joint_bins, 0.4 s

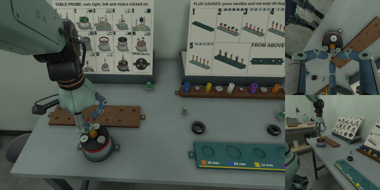R joints -10 -2 126 -2 48 2, 330 57 1040, 0 0 -100, 99 17 0, 27, tips 0 -21 132, 18 11 132, -19 11 132. Torso joints 280. Base. Camera 27 -127 1467, 69 6 -72, 6 -100 -2

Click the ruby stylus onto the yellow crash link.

124 99 123 128 162 131 101 128 118 133 142 136 139 114 136 139 128 128 128 128
